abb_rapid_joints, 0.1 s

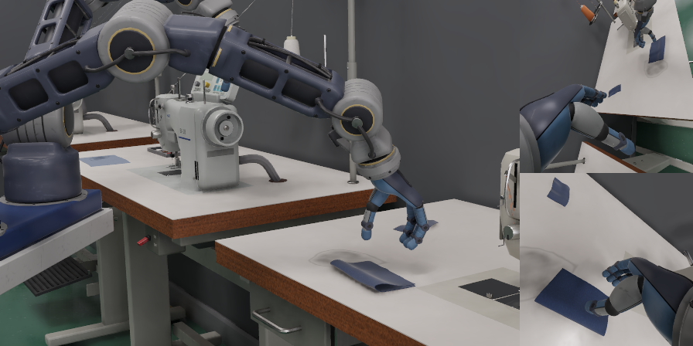R joints 1 62 19 57 1 44 -20, 862 19 825, -27 4 -96, 85 49 -22, 50, tips 13 8 105, 18 71 105, 3 72 105, -10 71 102. L joints 106 49 112 124 -63 49 31, 574 281 1035, 0 0 -100, -100 0 0, 81, tips 13 10 103, 18 -89 104, 3 -89 105, -11 -90 102. Torso joints 453. Camera 1007 -1174 1149, -27 94 -18, 96 27 -3
T_ROB_R: MoveAbsJ [0.9,61.6,19.2,56.6,0.7,43.6,-20.5], vmax, fine, tool0;
T_ROB_R: g_MoveTo 50.4;
T_ROB_R: Set_thumb [12.9,8.3,104.7];
T_ROB_R: Set_index [17.7,70.9,105.1];
T_ROB_R: Set_middle [3.4,71.6,104.8];
T_ROB_R: Set_ring [-10.4,71.2,102.0];
T_ROB_L: MoveAbsJ [105.8,48.6,112.0,124.1,-63.1,49.1,31.4], vmax, fine, tool0;
T_ROB_L: g_MoveTo 80.6;
T_ROB_L: Set_thumb [12.6,10.3,103.3];
T_ROB_L: Set_index [17.7,-89.0,104.3];
T_ROB_L: Set_middle [3.4,-89.5,105.3];
T_ROB_L: Set_ring [-10.6,-90.1,102.1];
Set_torso [453.2];

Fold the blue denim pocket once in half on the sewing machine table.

T_ROB_R: MoveAbsJ [4.6,50.4,21.2,73.9,0.6,29.8,-23.5], vmax, fine, tool0;
T_ROB_R: Set_thumb [12.1,7.4,104.8];
T_ROB_R: Set_index [17.7,70.8,105.0];
T_ROB_R: Set_middle [3.4,70.9,104.8];
T_ROB_R: Set_ring [-10.3,71.4,102.0];
